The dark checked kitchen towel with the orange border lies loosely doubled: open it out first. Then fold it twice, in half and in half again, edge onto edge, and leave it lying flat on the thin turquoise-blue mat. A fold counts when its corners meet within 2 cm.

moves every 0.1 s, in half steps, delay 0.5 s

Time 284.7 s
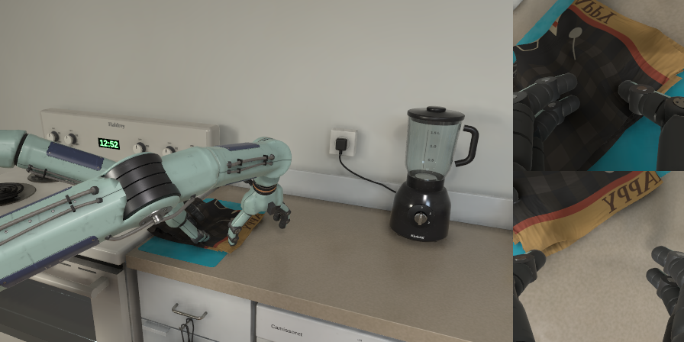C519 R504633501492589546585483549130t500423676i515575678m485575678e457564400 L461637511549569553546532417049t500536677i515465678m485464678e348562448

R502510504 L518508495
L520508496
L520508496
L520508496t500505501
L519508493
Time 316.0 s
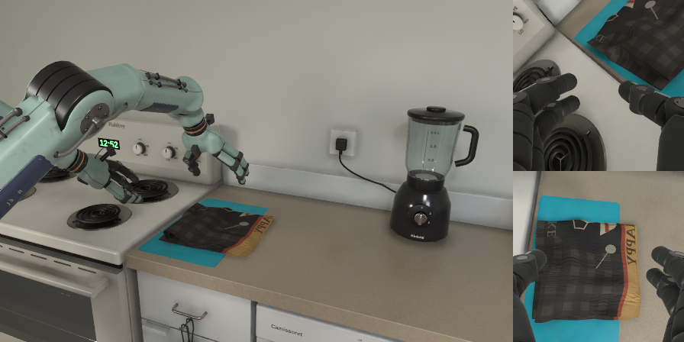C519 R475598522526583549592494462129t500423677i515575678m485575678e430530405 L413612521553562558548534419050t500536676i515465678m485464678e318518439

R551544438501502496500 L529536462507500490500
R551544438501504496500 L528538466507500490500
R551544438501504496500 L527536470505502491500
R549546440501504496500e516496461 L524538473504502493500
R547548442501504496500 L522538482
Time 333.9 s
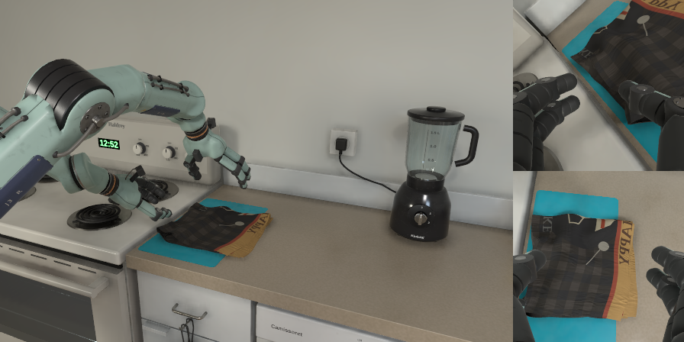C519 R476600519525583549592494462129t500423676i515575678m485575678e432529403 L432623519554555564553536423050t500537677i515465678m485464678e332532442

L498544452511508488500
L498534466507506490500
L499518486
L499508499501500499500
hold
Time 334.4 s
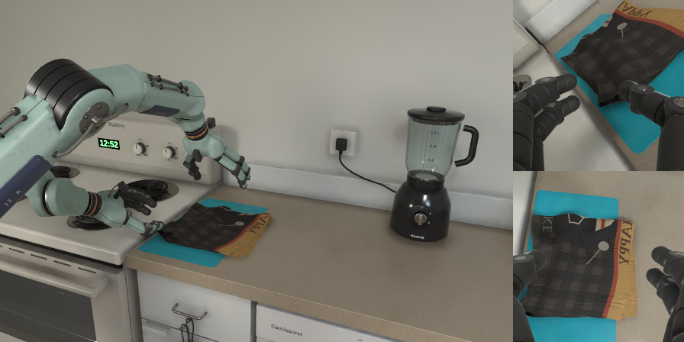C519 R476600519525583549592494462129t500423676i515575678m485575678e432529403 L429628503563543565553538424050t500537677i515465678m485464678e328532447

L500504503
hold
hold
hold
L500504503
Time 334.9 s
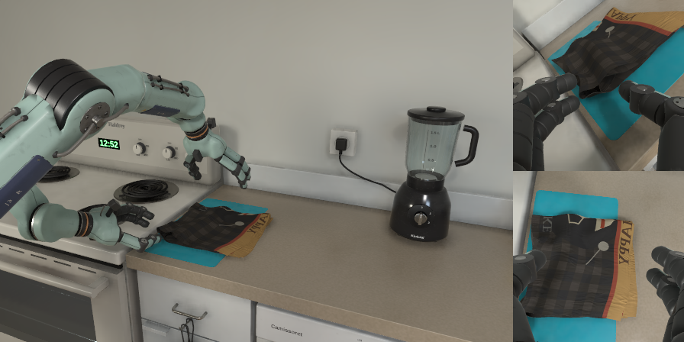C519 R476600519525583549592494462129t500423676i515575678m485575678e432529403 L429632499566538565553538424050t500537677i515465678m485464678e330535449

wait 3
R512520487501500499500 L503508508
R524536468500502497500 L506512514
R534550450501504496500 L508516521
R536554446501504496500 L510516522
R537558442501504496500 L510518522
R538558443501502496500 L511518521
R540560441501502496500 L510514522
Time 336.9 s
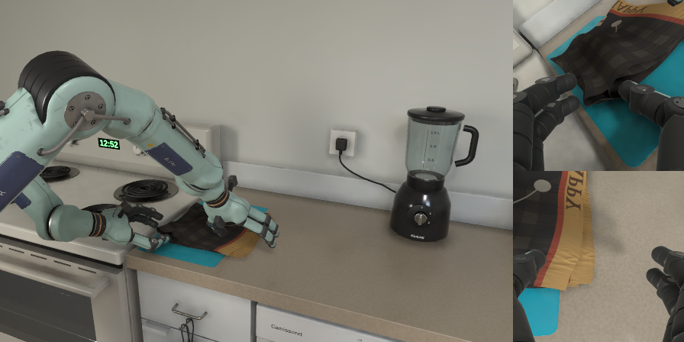C519 R497632486536578551589487456129t500423676i515575678m485575678e437526390 L433637509566538565553538424050t500537677i515465678m485464678e332542454

Rt500500501
hold
hold
hold
Rt500499500 L503504506
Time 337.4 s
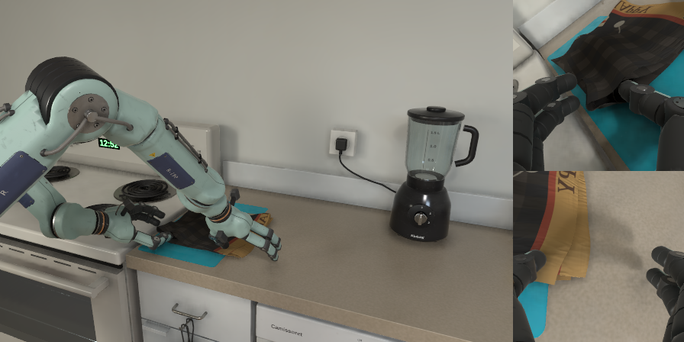C519 R497637485536578551589487456129t500424676i515575678m485575678e437527392 L434636511566538565553538424050t500537677i515465678m485464678e332543454

L505502510
L505504513
L505504513
L506504514
L506500514
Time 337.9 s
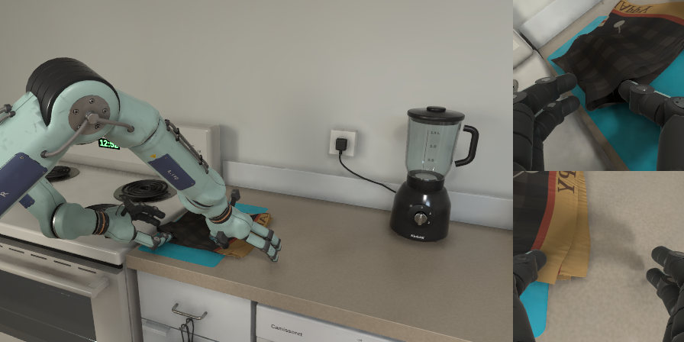C519 R497637485535578551589489456129t500424677i515575678m485575678e438528392 L434637511566538565553538424050t500537677i515465678m485464678e332543454

L506500514
L505498513
L505496513
L503492511
L502490510
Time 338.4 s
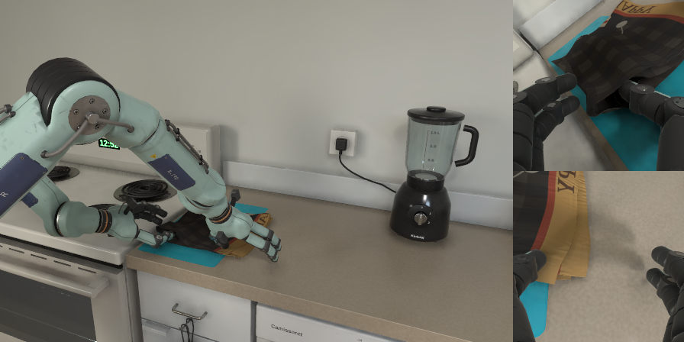C519 R497637485535578551589489456129t500424677i515575678m485575678e438528392 L435636514566538565553538424050t500537677i515465678m485464678e332544455

L500490508
L502492507
Rt500499499 L500494506
hold
L500500503
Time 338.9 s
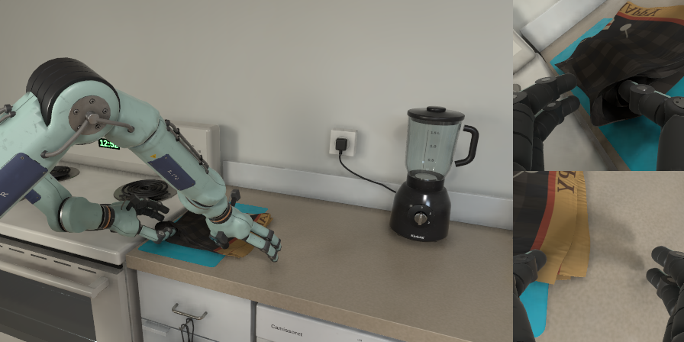C519 R497637485535578551589489456129t500423677i515575678m485575678e438528392 L436634516566538565553538424050t500537677i515465678m485464678e332544455

Rt500499500
hold
hold
L499504507
L496504510
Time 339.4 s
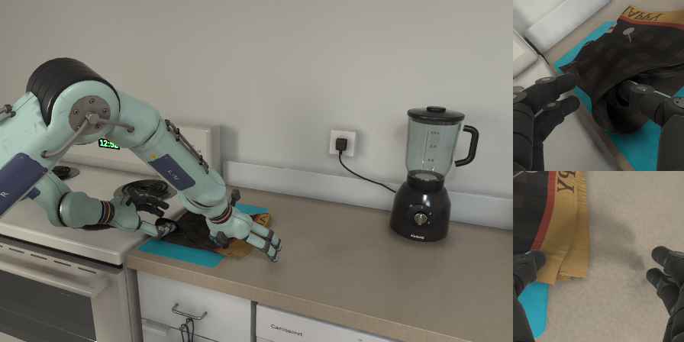C519 R497637485536578551589489456129t500423676i515575678m485575678e438528392 L436632517566538565553538424050t500537677i515465678m485464678e331542455

L494502513
L492502515
L492504515
Rt500499501 L491506513
L492508512
L491510510
L492512509
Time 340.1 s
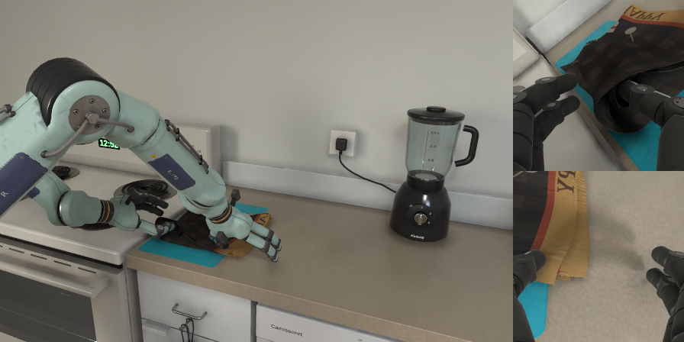C519 R497637485536578551589488456129t500423676i515575678m485575678e438528392 L434631518566538565553538424050t500537677i515465678m485464678e330542456

L492514509
L495514506
L495512506
Rt500500499
hold
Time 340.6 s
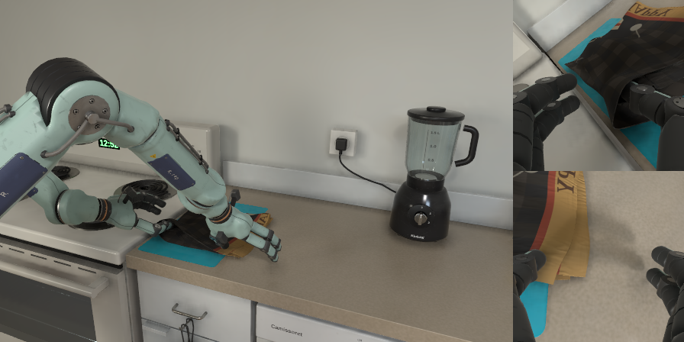C519 R497637485535578551589489456130t500423677i515575678m485575678e438528392 L432632521566538565553538424050t500537677i515465678m485464678e328543458

Lt500500499
hold
hold
R503508503
R503506503
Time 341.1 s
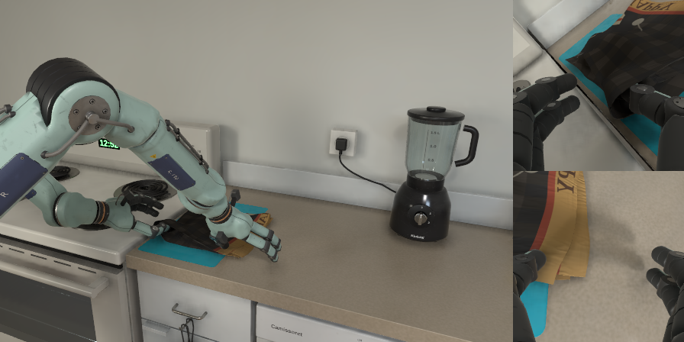C519 R497637485535578551589489456129t500423677i515575678m485575678e438528392 L430634521566538565553538424050t500537677i515465678m485464678e327543459

R503504503t500500501
hold
R506504503 Lt500500501
R510504501
R514506499t500501500
R517506496
R518506498
R520506496t500504501
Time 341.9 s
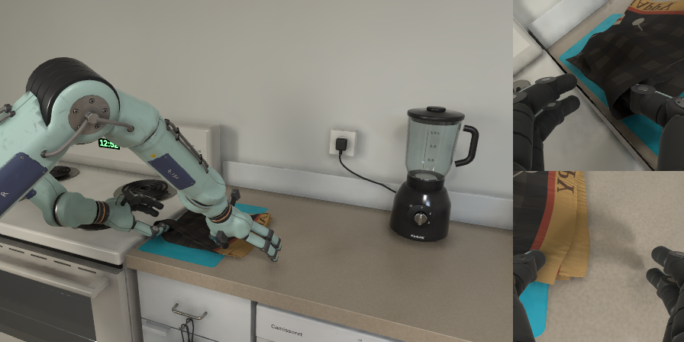C519 R498637485536578551589488456130t500423677i515575678m485575678e438528392 L430634522566538565553538424050t500537676i515465678m485464678e327543459

R520506496e505500491
R520506496t500505501e505500491
R515508498e503500494
R514508499e501500496
Re497496497
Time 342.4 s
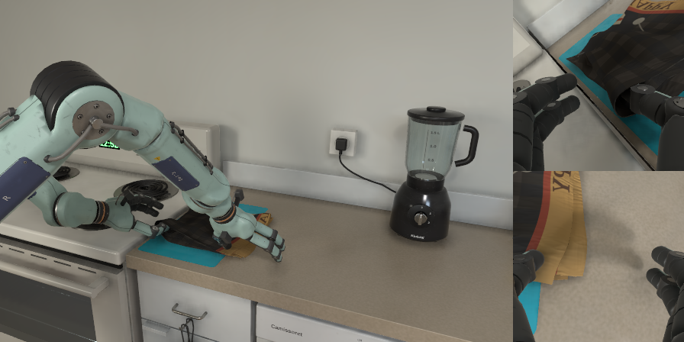C519 R501637484536578551589488456132t500421676i515575678m485575678e440529390 L430634522566538565553538424051t500538677i515465678m485464678e327543459

R508506500t500504501 Lt500499499
hold
Rt500505501
hold
R504500501
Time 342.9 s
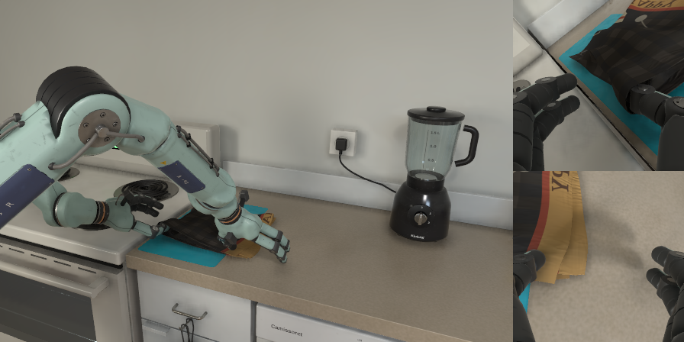C519 R503637483535578551589488456130t500422677i515575678m485575678e443531388 L430634522566538565553538424051t500538677i515465678m485464678e327543459

R504488501
R502474504t500504500 Lt500498500
R499462507t500500499 Lt500499500
R494456519499498499500t500497500
R488456537500492500500t500496500 L501504501
R480460558503486503500 Lt500501500
R477468573503480503500e524524495
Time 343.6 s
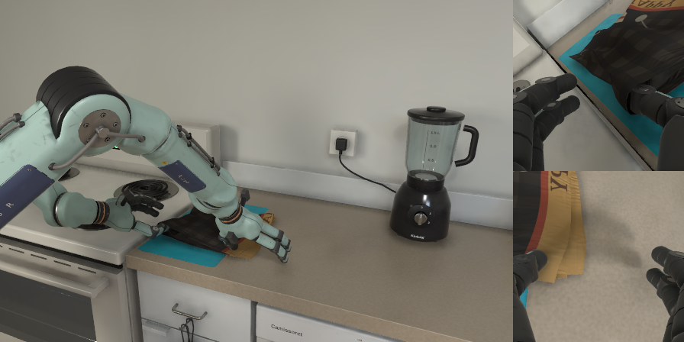C519 R504636483536579551589488456127t500426677i515575678m485575678e442530387 L430634522566538565553538424050t500537676i515465678m485464678e327543459

R473474583506478503500e524532506
R472476588506478503500e522534515
R472476588506478503500e519536520 L500504503
R472476588507478501500e517538526
R472478588507478501500
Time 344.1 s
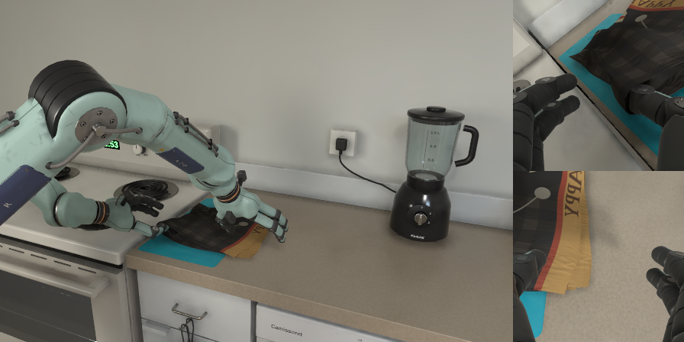C519 R500624492532578554592488462129t500423677i515575678m485575678e444531385 L430634522566538565553538424050t500537676i515465678m485464678e327543459

R470476586510478501500
R470476586510478501500
R472478585508480500500
R471484582508484500500
R470492578507488498500
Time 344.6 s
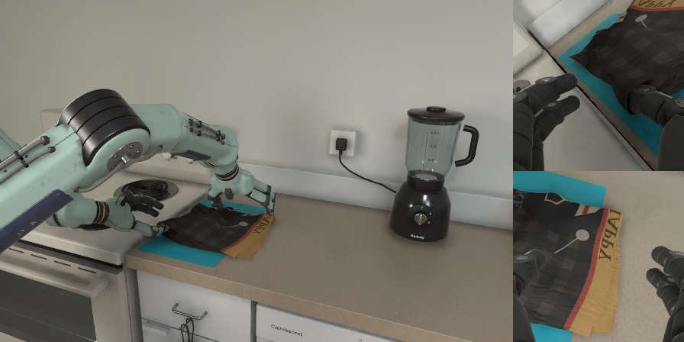C519 R492617514519576562598491481129t500423677i515575678m485575678e449542394 L430634522566538565553538424050t500537676i515465678m485464678e327543459

R471500571506492500500
R469506567
R473510559
R476510551
R485508535
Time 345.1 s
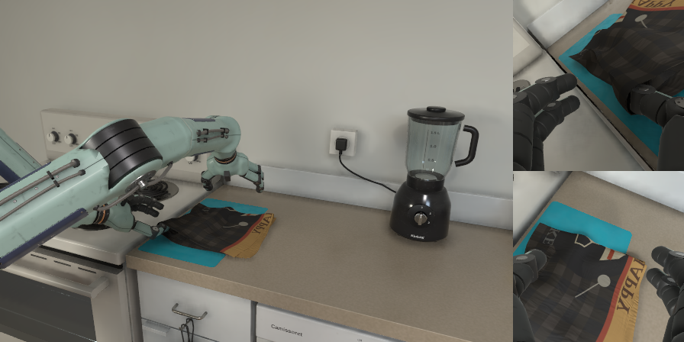C519 R484611536507571570600492498129t500423677i515575678m485575678e447555408 L430634522566538565553538424050t500537676i515465678m485464678e327543459

R494506519
hold
hold
hold
R508498485497508500500 L497504503
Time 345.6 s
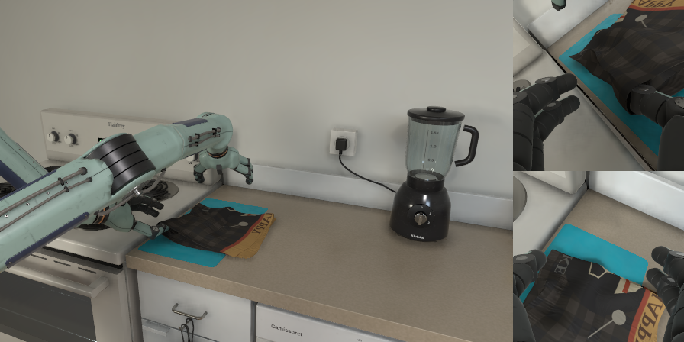C519 R477611550505570571600492501129t500423677i515575678m485575678e441561419 L430634522566538565553538424050t500537676i515465678m485464678e327543459

R515492462493516499500 L494504503
R521486444490524499500 L490502502
R522486437489528501500e500426452 L489504503
R524488435489528501500e491426454 L489506506
R524488432487528499500e484428458 L490506505
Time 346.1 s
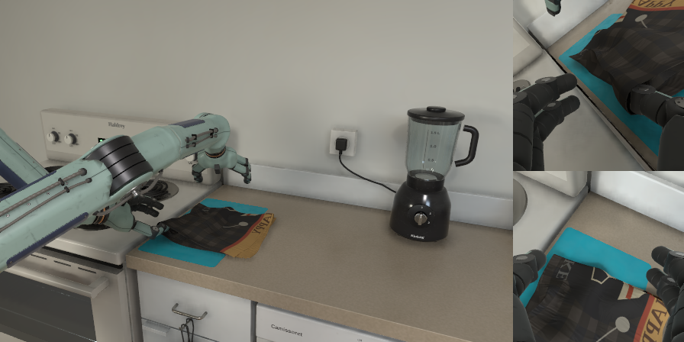C519 R476612550507571571600492498129t500423677i515575678m485575678e440561420 L430634522566538565553538424050t500537676i515465678m485464678e327543459

R524486432489530498500 L490504502
R522486434491530498500 L489504503
R521490441493528496500 L490504505
R516492452494522497500 L492504503t500499500
R510494468496514499500 L497506500
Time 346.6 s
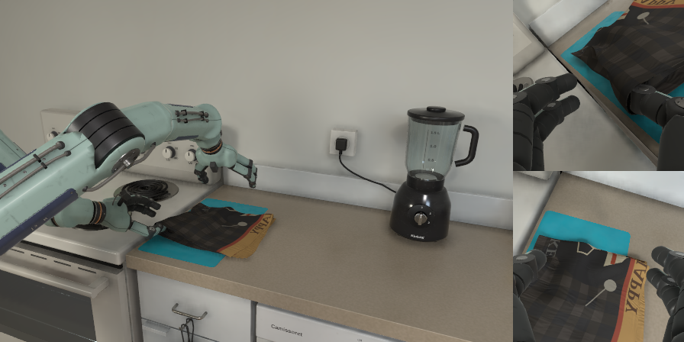C519 R482608533523576561597491476129t500423677i515575678m485575678e439543409 L427635522566538565553538424051t500537676i515465678m485464678e325543461

R506498481 L504508496
R501502487 L508512491
R499502489 L505510488
R498500487 L501508484
R499500486 L496506480
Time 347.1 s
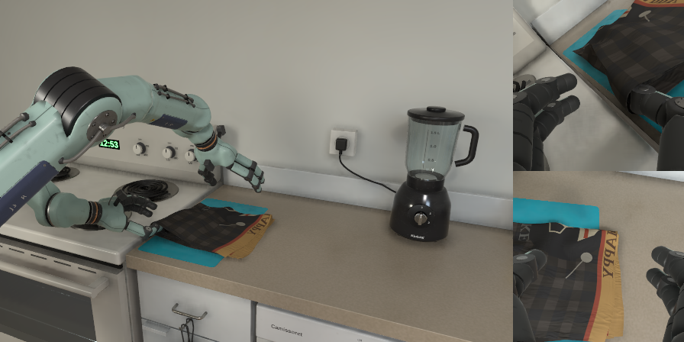C519 R487604519536578551589487457129t500423677i515575678m485575678e434532403 L425635522566538565553538424050t500537676i515465678m485464678e324542461

R502500483 L495504479
R501502482 L495502479
R501500482 L493502481
R501498482 L492502479
R499498483 L495500476
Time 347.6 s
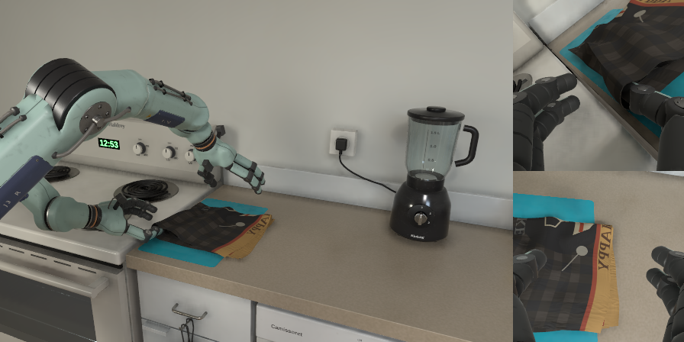C519 R487603514537578550589487456129t500423677i515575678m485575678e433528399 L425636518566538565553538424050t500537676i515465678m485464678e325542460

R499500486 L499500472
R501500487 L500496470
R501502487 L501492469
R501500487 L503492470
R501500487 L502494477
